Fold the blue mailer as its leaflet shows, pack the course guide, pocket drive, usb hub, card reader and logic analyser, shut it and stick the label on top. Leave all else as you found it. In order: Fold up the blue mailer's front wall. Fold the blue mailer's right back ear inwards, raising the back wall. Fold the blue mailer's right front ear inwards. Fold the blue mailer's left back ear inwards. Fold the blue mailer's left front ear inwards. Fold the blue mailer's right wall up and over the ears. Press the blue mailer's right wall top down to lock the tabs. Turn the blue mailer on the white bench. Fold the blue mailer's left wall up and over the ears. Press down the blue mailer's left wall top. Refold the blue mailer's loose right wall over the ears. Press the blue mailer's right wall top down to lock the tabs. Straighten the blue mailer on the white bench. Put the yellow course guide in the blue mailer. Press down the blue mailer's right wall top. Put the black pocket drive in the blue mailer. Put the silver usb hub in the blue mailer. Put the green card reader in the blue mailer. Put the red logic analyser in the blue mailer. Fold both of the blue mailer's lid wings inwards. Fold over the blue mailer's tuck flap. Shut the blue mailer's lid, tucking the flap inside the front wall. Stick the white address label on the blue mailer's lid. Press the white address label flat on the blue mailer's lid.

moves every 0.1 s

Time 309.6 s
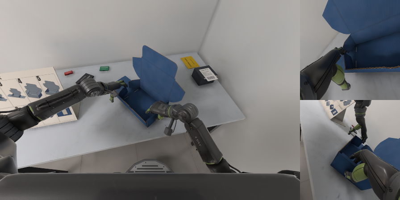C554 R504641324483598511421480558025t517531624i522589628m506553623r487550614l476548606e569625247 L453638356510599501464504407096t487497619i522374610m504374611r485375611l471382591e384581280 E500555

Ri501482501l502496498
Rt499512497i499482499m500493496
Ri499482498
Rt498512496i498482496
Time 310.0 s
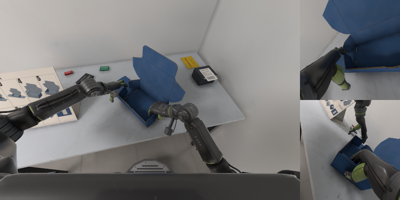C554 R504641324483598511421480558013t517531624i523566628m504553623r488550615l476549606e569625247 L453638356510599501464504407096t487497619i522374610m504374611r485375611l471382591e384582280 E500555

Rt498513496i498484495m500494496
hold
Ri499490495
Ri499486494
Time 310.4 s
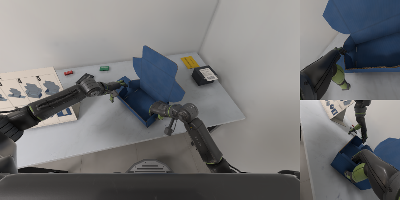C554 R504641324483598511421480558007t517531623i521554625m504552622r488550615l476548606e569625247 L453638356510599501464504407096t487497619i522374610m504374611r485375611l471382591e384582280 E500555

hold
R501500500
R501502500t498514496i499489495
R501504499m500496498
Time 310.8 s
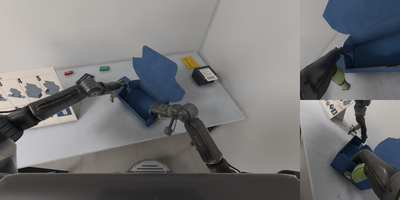C554 R504641324483598512421480558007t517531624i521553624m504551621r488549614l476548606e569625247 L453638356510599501464504407096t487497619i522375611m504374611r485375611l471382591e384582280 E500555

R501506499
R501508500
R500510500
R500510499
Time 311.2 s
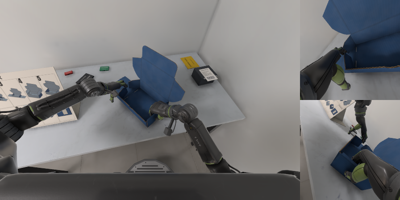C554 R503642325483598512421479558005t517531623i521551623m503550621r488548613l476547605e569625247 L453638356510599501464504407096t487497619i522375611m504374611r485375611l471382591e384582280 E500555

hold
hold
hold
R501506499 L500484500
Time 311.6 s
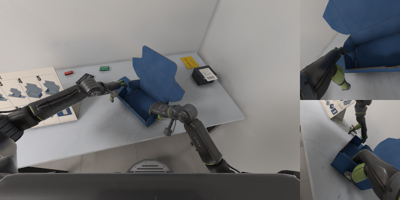C554 R503642325483598513421479558005t517531623i521551623m503549621r488548613l476547605e569625247 L453638356510599501464504407096t487497619i522375611m504374611r485375611l471382591e384582280 E500555

R500504499 L500470500
R500504500 L501467500501503500500
L503474500501507501500
L504483501502512501500
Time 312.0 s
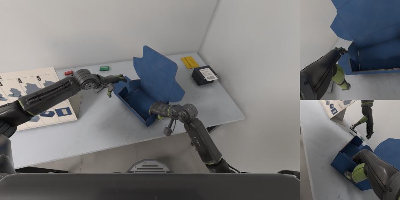C554 R503641325484598512421480558005t517531623i521551623m503549621r488547613l476547605e569625247 L453625356509600502457505410096t487497619i521376611m504374611r485375611l471382591e383577281 E500555

L505490501503516501500
L506493501503518502500
L507494501503518502500
R501504499 L507494501503518501500
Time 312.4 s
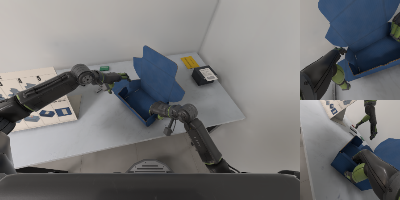C554 R503641325484598512421480558005t517531623i521551623m503549621r488547613l476547605e569625247 L455623356508600504435508424096t487497619i521376611m504374611r485375611l471382591e383574283 E500555

L506494501503518501500
L506494501503518501500
L506495501503518501500
L506494501503518501500
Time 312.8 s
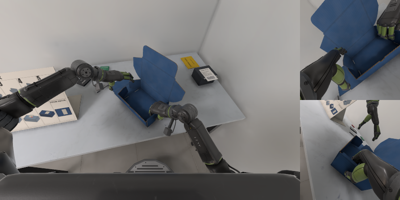C554 R503641325484598512421479558005t517531623i521551623m503549621r488547613l476547605e569625247 L458621357508600506417510445096t487497619i521376611m504374611r485375611l471382591e384574285 E500555

L506493500503518502500
L506493500504519502500
L506494501504519501500
L506494501503518501500e509497511
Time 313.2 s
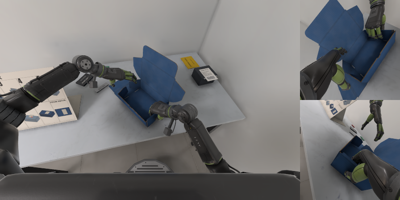C554 R503642325484598512421479558005t517531623i521551623m503549621r488547613l476547605e569625247 L460618358508599509405510470096t487497619i521376611m504374611r485375611l471382591e387574289 E500555

L506493501503516502500
L504495501502510501500
hold
L500499499
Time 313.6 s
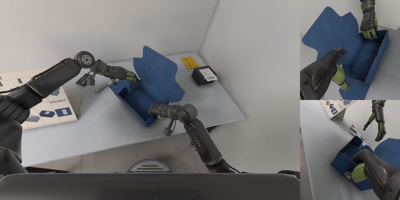C554 R503642324483598512421479558005t517531623i521551623m503549621r488547613l476547605e569625247 L461617358508599510402510482096t487497619i521376611m504374611r485375611l471382591e390573291 E500555

hold
hold
hold
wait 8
L496504506498494502500
